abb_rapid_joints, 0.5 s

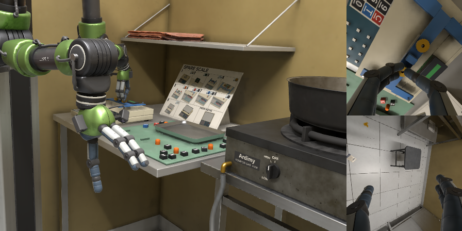R joints 35 -22 118 0 -100 0, 335 -398 148, 48 -34 -81, 66 -47 59, 126, tips 0 -75 146, 12 74 147, -12 74 147. L joints 89 2 89 10 -52 164, 106 684 106, 0 0 -100, 24 97 0, 4, tips 0 8 142, 12 -8 144, -12 -17 145. Torso joints 844. Base. Camera 497 -1076 423, -8 97 -21, 99 9 5
T_ROB_R: MoveAbsJ [34.8,-22.3,117.9,0.1,-99.8,0.4], vmax, fine, tool0;
T_ROB_R: g_MoveTo 126.1;
T_ROB_R: Set_thumb [0.0,-74.9,145.6];
T_ROB_R: Set_index [11.5,73.7,146.7];
T_ROB_R: Set_middle [-11.5,73.7,146.7];
T_ROB_L: MoveAbsJ [88.6,2.1,88.7,10.2,-52.0,163.7], vmax, fine, tool0;
T_ROB_L: g_MoveTo 3.7;
T_ROB_L: Set_thumb [0.0,8.2,142.0];
T_ROB_L: Set_index [11.5,-8.5,144.1];
T_ROB_L: Set_middle [-11.5,-16.8,145.0];
Set_torso [843.5];
Set_base [0.0,0.0,0.0];

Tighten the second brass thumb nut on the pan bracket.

T_ROB_R: MoveAbsJ [34.7,-22.2,117.9,0.1,-99.9,0.5], vmax, fine, tool0;
T_ROB_R: Set_thumb [0.0,-74.8,145.6];
T_ROB_R: Set_index [11.5,73.6,146.8];
T_ROB_R: Set_middle [-11.5,73.6,146.8];
T_ROB_L: MoveAbsJ [90.0,2.6,87.7,18.4,-54.1,150.5], vmax, fine, tool0;
T_ROB_L: g_MoveTo 0.0;
T_ROB_L: Set_thumb [0.0,-13.1,128.8];
T_ROB_L: Set_index [11.5,7.5,135.8];
T_ROB_L: Set_middle [-11.5,5.1,135.8];
Set_base [0.1,-0.1,0.0];
